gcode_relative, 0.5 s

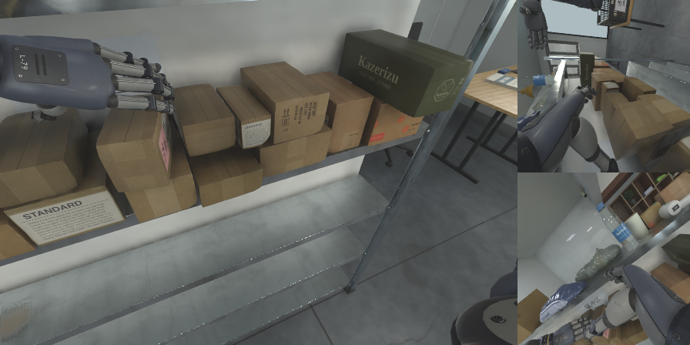R 348 -293 1587, 44 89 -11, 90 -43 11, 96, tips 15 -12 123, 21 106 124, 4 106 125, -13 107 122, -28 104 102. L 509 28 1395, 70 -14 -70, 20 98 0, 96, tips 14 36 107, 21 -129 108, 4 -129 109, -13 -127 108, -30 -121 88. Head -23 42. Camera 127 -33 1574, 68 -30 -67, -40 -92 0

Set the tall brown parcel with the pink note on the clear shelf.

T2 G91 G1 X23.2 Y-7.2 Z-12.7
T2 M100 (thumb) 0.2 -14.5 11.5
T2 M100 (index) 0.0 17.2 13.7
T2 M100 (middle) 0.0 15.3 13.4
T2 M100 (ring) 0.0 14.9 11.1
T2 M100 (little) 2.1 8.3 8.7
